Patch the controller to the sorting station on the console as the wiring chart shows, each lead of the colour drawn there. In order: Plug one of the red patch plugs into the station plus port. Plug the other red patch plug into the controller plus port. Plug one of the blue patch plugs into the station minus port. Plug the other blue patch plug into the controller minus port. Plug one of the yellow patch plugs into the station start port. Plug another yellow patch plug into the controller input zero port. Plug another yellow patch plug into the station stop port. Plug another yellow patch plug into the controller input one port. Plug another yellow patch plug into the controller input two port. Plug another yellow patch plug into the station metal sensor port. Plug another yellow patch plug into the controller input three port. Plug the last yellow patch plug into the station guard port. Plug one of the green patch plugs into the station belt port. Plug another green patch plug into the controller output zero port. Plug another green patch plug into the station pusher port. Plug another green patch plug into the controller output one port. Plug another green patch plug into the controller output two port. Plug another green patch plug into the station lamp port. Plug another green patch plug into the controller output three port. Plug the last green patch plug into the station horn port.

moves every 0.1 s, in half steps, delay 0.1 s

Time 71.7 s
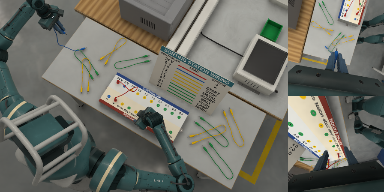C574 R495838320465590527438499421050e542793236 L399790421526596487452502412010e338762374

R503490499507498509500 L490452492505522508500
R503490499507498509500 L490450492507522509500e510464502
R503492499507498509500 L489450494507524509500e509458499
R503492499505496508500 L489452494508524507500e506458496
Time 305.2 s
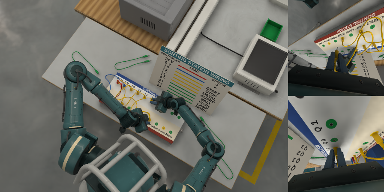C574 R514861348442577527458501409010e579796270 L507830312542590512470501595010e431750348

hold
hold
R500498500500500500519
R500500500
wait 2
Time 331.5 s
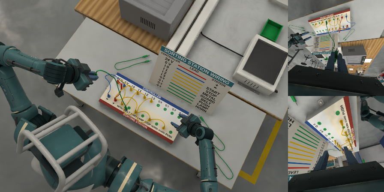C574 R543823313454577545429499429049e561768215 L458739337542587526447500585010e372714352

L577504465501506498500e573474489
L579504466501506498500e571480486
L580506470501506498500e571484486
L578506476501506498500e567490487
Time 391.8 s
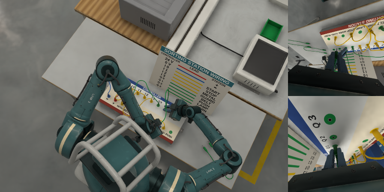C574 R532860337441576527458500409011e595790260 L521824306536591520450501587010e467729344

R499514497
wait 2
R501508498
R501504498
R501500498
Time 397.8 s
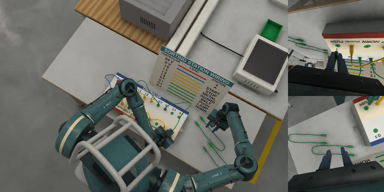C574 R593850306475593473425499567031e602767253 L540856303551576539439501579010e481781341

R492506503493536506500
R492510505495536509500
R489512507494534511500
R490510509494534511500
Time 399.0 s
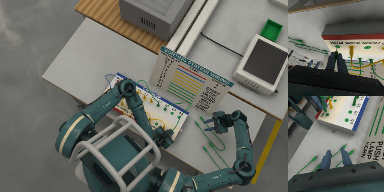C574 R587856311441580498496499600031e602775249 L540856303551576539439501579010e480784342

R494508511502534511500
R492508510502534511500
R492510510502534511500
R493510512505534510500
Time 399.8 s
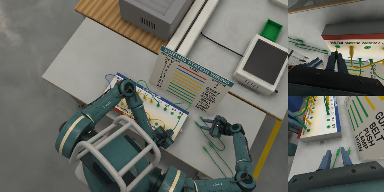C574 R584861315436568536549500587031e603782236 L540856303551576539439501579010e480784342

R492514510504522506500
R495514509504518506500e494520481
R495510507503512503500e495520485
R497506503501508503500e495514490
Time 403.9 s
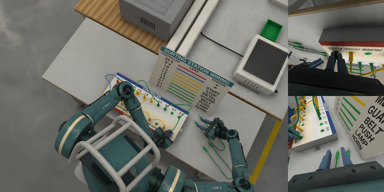C574 R582864317439564547561500579031e602786232 L540861303552575540439500579010e477791341

L502512501
L502508501
L502502501
L502498501
hold
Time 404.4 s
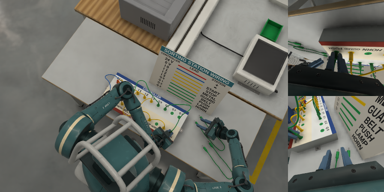C574 R582864317439564547561500579031e602786232 L540861303552576540439500579010e477791341

hold
hold
hold
L502500501500500500519
L502502501
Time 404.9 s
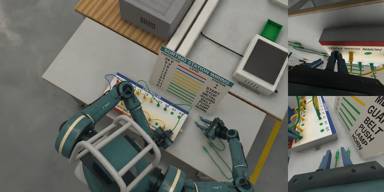C574 R582864317439564547561500579031e602786232 L540861303551576539439501579013e477791341

hold
L498502499
hold
hold
hold
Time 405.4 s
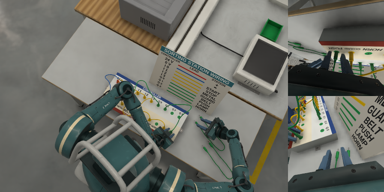C574 R582864317439564547561500579031e602786232 L540861303551576539439500579029e477791341

L497498497
L493492495
L490486492
L486480491e505488504
L481472488499502502500e504482506
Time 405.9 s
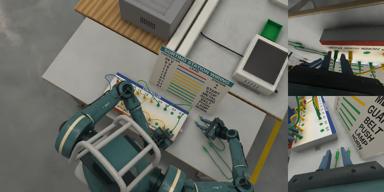C574 R582864317439564547561500579031e602786232 L539860302551576539439501579029e477791341

L479464488e498480510
L477452493496506505500e493470519
L477442500495508507500e486460527
L476438512495512507500e473452537
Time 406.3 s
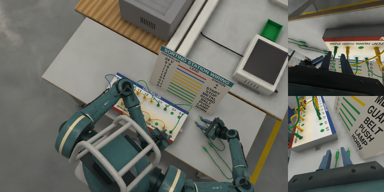C574 R582864317439564547561500579031e602786231 L534852299551578537441501581029e477786344

L474438524495516507500e460444545
L471446538498518506500
L470450551499518502500
L470458561501518498500
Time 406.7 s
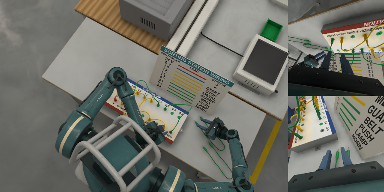C574 R582864317439564547561500579031e602787231 L528837306551581528452500588029e464771356

L471464566501518496500e404446545
L471466566501520498500
L469466565501520498500
L472470558501516496500
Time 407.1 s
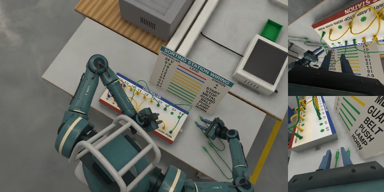C574 R582864317439564547561500579031e602786232 L521829320556580520465501594029e441760364

L478474547501514496500
L485484533501510498500
L490490520500506500500
L496496511
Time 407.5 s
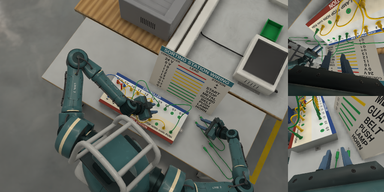C574 R582864317439564547561500579031e602786232 L516824329560579515474501597029e428756364

hold
hold
hold
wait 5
R498504499500506500500
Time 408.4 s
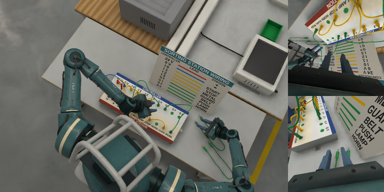C574 R582864317439564547561500579031e602786232 L516824329560579515474501597029e427755364

R498510499500512500500
R498516499500516500500e497514480
R497518501500518500500
R498520499500518500500
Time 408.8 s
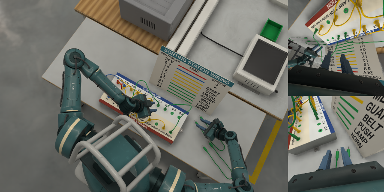C574 R582866317443564551567500574031e602787229 L516824329560579515474501597029e427755364

R500518500500520500500 L500498500
R500520500500520500500e493514480
R498518499500520500500
R501520498501516498500
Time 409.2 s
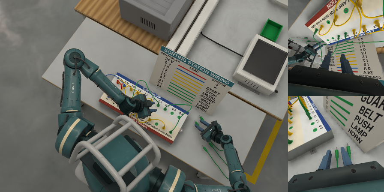C574 R581870317451564559577500564031e601790226 L516824329560579515474501597029e427755364

R500520500501510498500
R499518502500506500500e493518497
R500516500e493518497
hold
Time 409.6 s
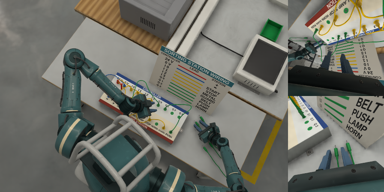C574 R581874317457564563583500556031e600793224 L516824329560579515474501597029e427755364

hold
hold
R500502500500500500469
hold
hold
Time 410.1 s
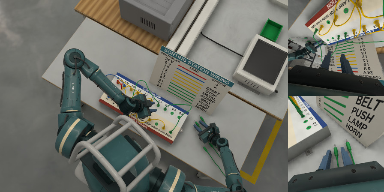C574 R581875317457564564583500556024e599794224 L516824329560579515474501597029e427755364

hold
hold
hold
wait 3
R500492500500498500500
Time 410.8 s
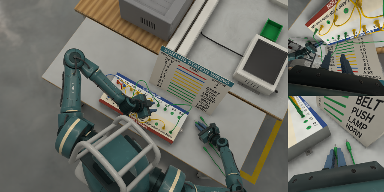C574 R581875317457564564583500556010e599794224 L516824329560579515474501597029e427755364

R501482496498498499500
R505464493497496497500
R508448490495494496500
R509438488493488495500
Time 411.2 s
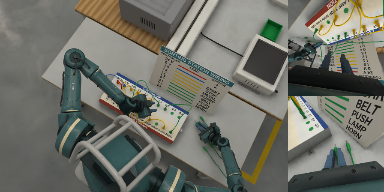C574 R582871316457565562582500557010e600791223 L516824329560579515474501597029e427755364

R511436489491484495500
R511440487492478493500
R510446485490472492500
R510450485491468490500
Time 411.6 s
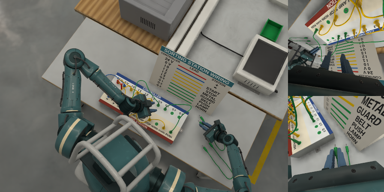C574 R584856313452571551573499569010e603780220 L516824329560579515474501597029e427755364

R513452488491466490500
R513452488491466490500
R513450488492466488500
R516450487492468486500
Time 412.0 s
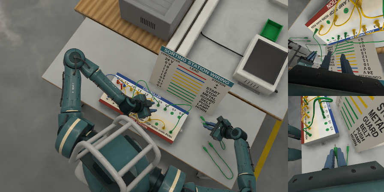C574 R587845310448578534553499585010e604776223 L516824329560579515474501597029e427755364

R516450485492468486500
R516450485494466487500
R516450487494466487500e504476519
R516450485494466487500
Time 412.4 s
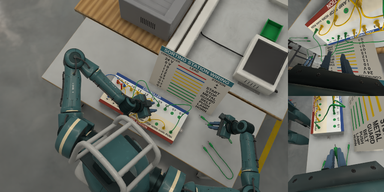C574 R590836308449584519534499594010e604773225 L516824329560579515474501597029e427755364

R516448485496468488500
R516450485499468487500
R518450486499466487500
R518450487499466485500
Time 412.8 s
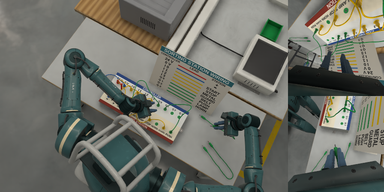C574 R594824305455589505509499600010e605769228 L516824329560579515474501597029e427755364

R518448487499468485500
R517450489501468485500
R516454491501466487500
R514456492502466488500
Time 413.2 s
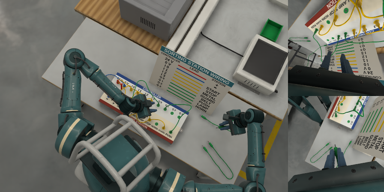C574 R598812302467594495481499598010e605764231 L516824329560579515474501597029e427755364

R510458495503466486500
R506460496505466487500
R503460497505468487500e499478504
R504460495507468488500
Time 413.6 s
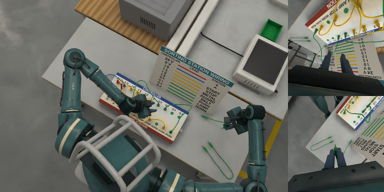C574 R600804301476597490459499591010e605762232 L516824329560579515474501597029e427755364

R503460497506466489500
R503460497506466489500
R503460499508466490500
R503460497510466491500
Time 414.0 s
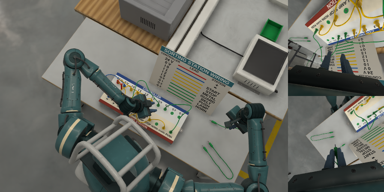C574 R601795300488599491438499578010e605758232 L516824329560579515474501597029e427755364

R503460497510468491500
R501460496510468491500
R501458496510466491500
R503460499512466492500
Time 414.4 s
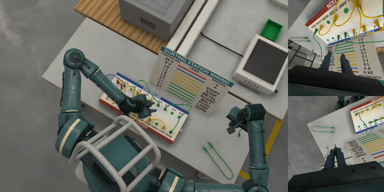C574 R601786300496600496420499560010e605756230 L516824329560579515474501597029e427755364

R502460501511468493500
R502460501511468493500
R500460500513466494500
R501460498512466496500
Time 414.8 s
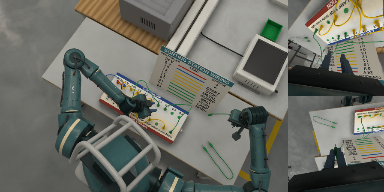C574 R601776300502600506406500535010e604754227 L516824329560579515474501597029e427756364

R501460498514466497500e497488486
R500460500513468499500
R498460499513468499500
R496464499513466499500
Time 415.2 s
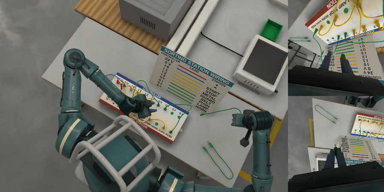C574 R601767299501599516401499510010e604752225 L516824329560579515474501597029e427756364

R496468499513464501500
R496472499511466500500
R494476500510466502500
R491476501510464502500
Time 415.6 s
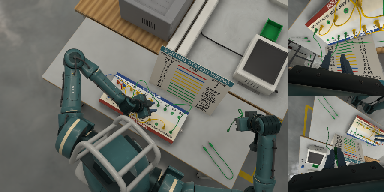C574 R600761299496597524401499487010e604752224 L516824329560579515474501597029e427756364

R491476501510464502500
R492476499511464504500
R490476498511464506500
R491476496509464505500
